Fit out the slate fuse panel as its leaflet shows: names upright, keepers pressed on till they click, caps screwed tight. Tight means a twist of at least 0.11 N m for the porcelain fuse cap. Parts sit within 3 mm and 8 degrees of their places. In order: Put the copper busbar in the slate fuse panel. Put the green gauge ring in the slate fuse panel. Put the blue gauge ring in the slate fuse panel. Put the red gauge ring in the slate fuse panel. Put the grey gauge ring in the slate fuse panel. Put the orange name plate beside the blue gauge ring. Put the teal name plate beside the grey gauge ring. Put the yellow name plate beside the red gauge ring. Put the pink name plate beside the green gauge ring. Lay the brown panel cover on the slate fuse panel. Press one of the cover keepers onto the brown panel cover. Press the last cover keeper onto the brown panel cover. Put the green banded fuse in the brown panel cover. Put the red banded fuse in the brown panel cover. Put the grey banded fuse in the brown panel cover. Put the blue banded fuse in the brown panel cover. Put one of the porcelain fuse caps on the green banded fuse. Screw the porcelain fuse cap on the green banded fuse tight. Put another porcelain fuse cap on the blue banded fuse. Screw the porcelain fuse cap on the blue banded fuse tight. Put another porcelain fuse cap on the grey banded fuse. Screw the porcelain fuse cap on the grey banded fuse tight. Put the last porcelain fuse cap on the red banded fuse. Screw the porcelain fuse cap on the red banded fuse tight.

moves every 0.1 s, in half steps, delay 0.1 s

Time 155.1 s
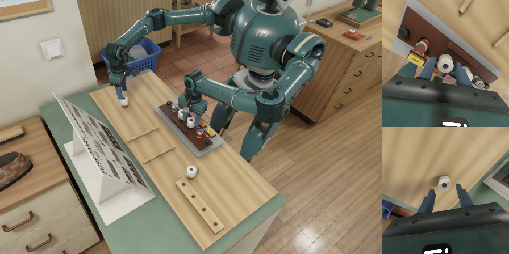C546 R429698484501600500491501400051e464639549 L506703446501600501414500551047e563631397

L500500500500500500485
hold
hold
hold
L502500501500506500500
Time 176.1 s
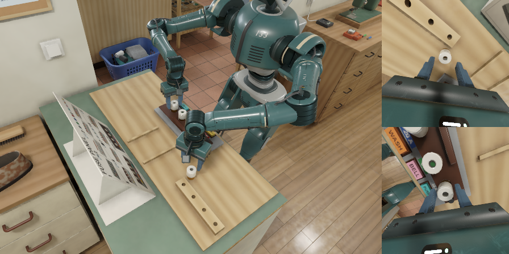C546 R490703472501600500427500431046e466647543 L506698388501600501414500551051e580623387

R500498500500378500500
R500500500500376500500
R500500500500376500500
R499500502500386500500
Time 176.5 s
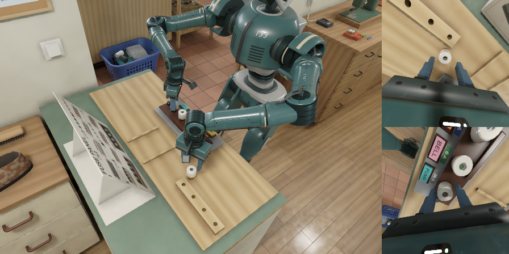C546 R488703472501600500506500400046e465645543 L506698388501600501414500551051e580623387

R500498500500398500500
R500500500502428501500
R500500500502464501500
hold
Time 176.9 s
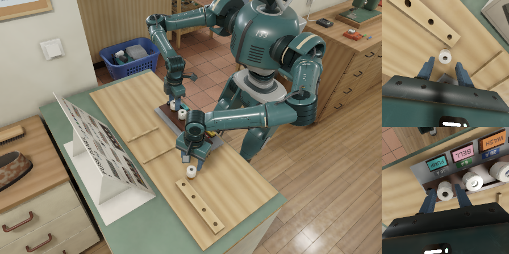C546 R488703472500600501556501417046e465643542 L506698388501600501414500551051e580623387

hold
hold
R500500500500500500486
hold
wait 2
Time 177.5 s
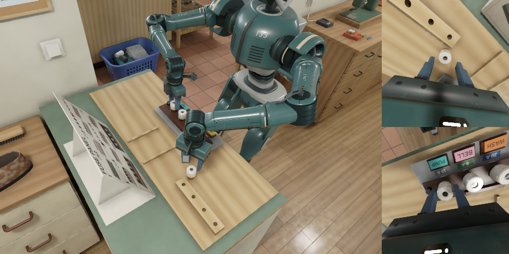C546 R488703472500600501557501418035e465643542 L506698388501600501414500551051e580623387

hold
R501500498500500500495
R501502498500518500500
R501502498498548499500e500500500
R501502498498578499500
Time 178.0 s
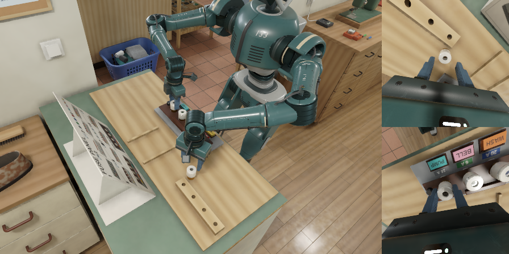C546 R488703473500600501544501410035e465643542 L506698388501600501414500551051e580623387

R501502498500602500500
R501502498500612500500
R501502498498616499500
R501502498498616499500
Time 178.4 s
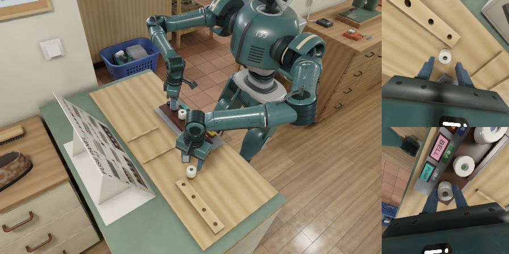C546 R489703473501600501470501405035e465645542 L506698388501600501414500551051e580623387

R501502498500616500500
R501502498500616500500
R501502498500616500500
R501502498500616500500
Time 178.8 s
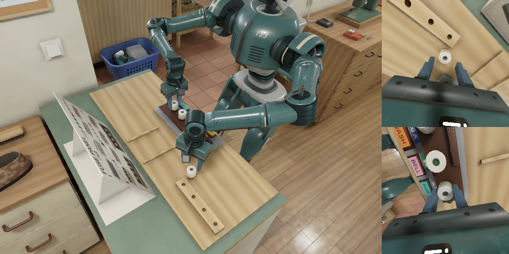C546 R490703472501600500409501458035e466648543 L506698388501600501414500551051e580623387

R501502498499614502500
R501502498499614502500
R501502498500614500500
R501502498500616500500e503512502
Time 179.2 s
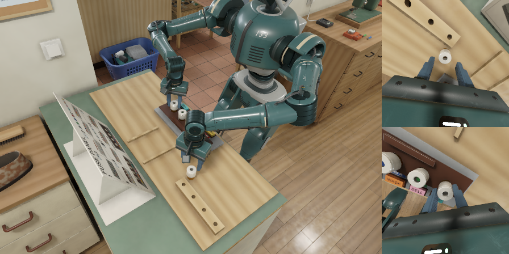C546 R490703471500600499408501538035e467652543 L506698388501600501414500551051e580623387

R500502500500614500500
R500502500500614500500
R500502500500616500500
R500502500500616500500
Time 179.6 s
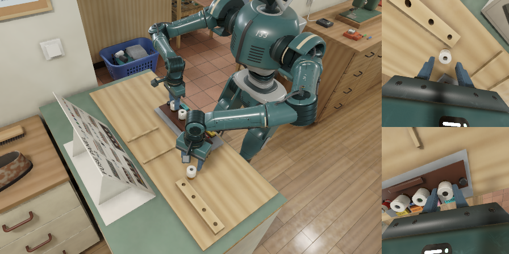C546 R489703470499600499465501594035e468655543 L506698388501600501414500551051e581623387

R500502500500616500500
R500502500500614500500
R500502500500616500500
R500502500500608500500
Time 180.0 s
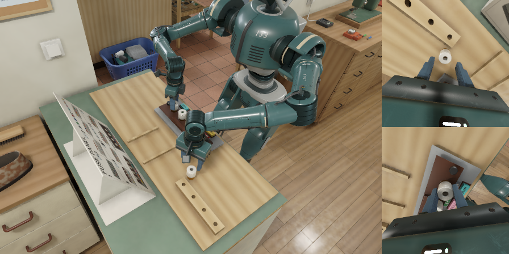C546 R488703470499600500545501589035e469659543 L506698388501600501414500551051e580623387

R500502500500594500500
R500502500500568500500
R500502500500532500500
hold
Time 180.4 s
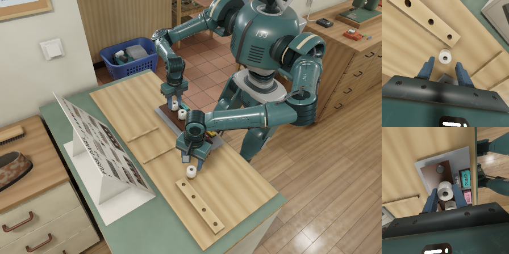C546 R487703471499600500582501557035e471662543 L506698388501600501414500551051e580623387

R500502500500500500500
hold
R500502500500500500514
R500502500500500500511
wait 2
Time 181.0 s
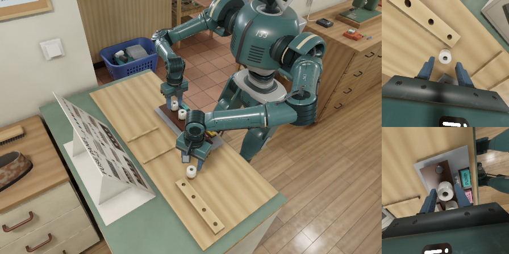C546 R487703471499600500582501557046e471662543 L506698388501600501414500551051e580623387

R500500500500482500500
R500500500500452500500
R500498500500422500500
R500498500500400500500
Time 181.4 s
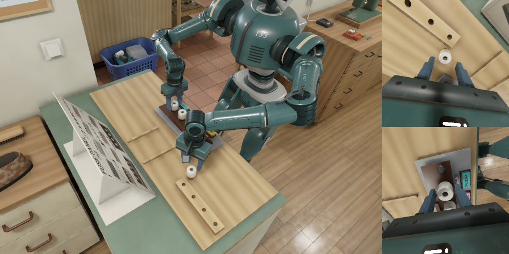C546 R487704470499600500568501573046e470660543 L506698388501600501414500551051e580623387

R500500500500388500500
R500500500500386500500
R500500500500384500500
R500500500500386500500
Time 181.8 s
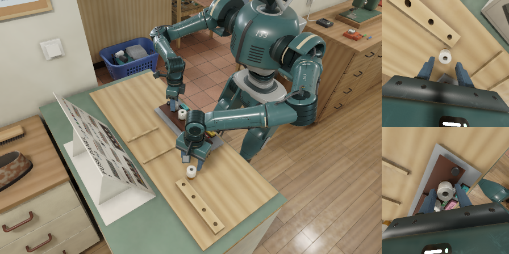C546 R488703470499600499496501600046e468656543 L506698388501600501414500551051e580623387

R500500500500386500500
R500498500500384500500
R500498500500384500500
R500500500500384500500
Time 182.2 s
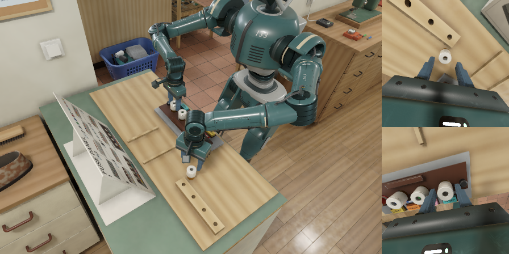C546 R489703470500600499424500565046e467652543 L506698388501600501414500551051e580623387

R500502500500384500500
R500500500500384500500
R500500500498386499500
R498500499500386500500
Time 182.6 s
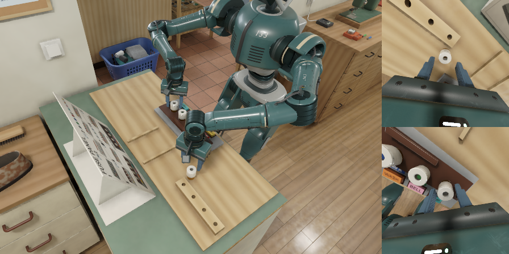C546 R490703471500600499401500487046e466649543 L506698388501600501414500551051e580623387

R500500500500386500500
R500500500500384500500
R500500500500386500500
R500500500500386500500
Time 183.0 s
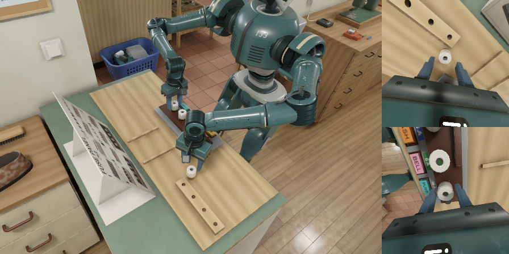C546 R489703472501600500442500419046e465646543 L506698388501600501414500551051e580623387

R500500500500386500500
R500500500500384500500
R502500501500392500500
R500500500500406500500
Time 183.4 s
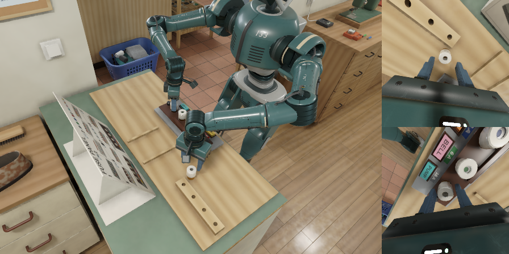C546 R488703472501600500519500402046e465644543 L506698388501600501414500551051e580623387

R500500500502432501500
R500500500502468501500
R500500500500492500500
hold
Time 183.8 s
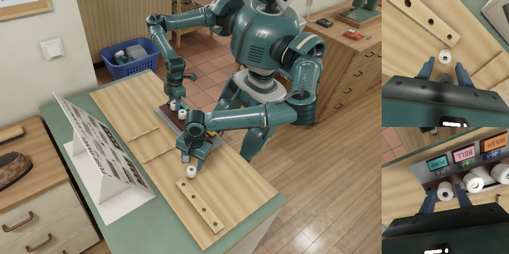C546 R488703472500600501556501417046e465643542 L506698388501600501414500551051e580623387

hold
R500500500500500500485
hold
hold
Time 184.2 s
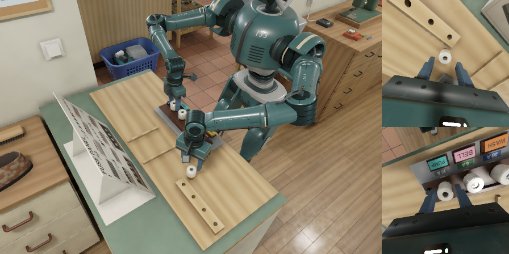C546 R488703472500600501556501417039e465643543 L506698388501600501414500551051e580623387

hold
hold
R500500500500500500494
R500500500500518500500e498492499
R500500500500548500500
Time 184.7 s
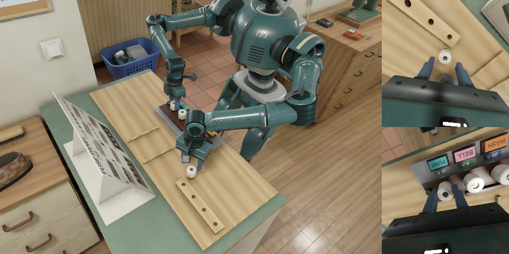C546 R488703473500600501552501415035e465643542 L506698388501600501414500551051e580623387

R500500500500578500500
R501500498500600500500
R501500498500612500500
R500500500500616500500
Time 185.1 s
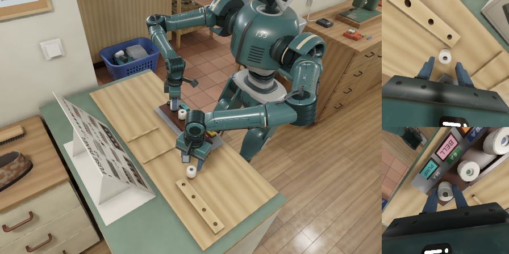C546 R489704473501600501489501401035e465644542 L506698388501600501414500551051e580623387

R500500500500616500500
R500500500500614500500
R500500500500614500500
R500500500500616500500
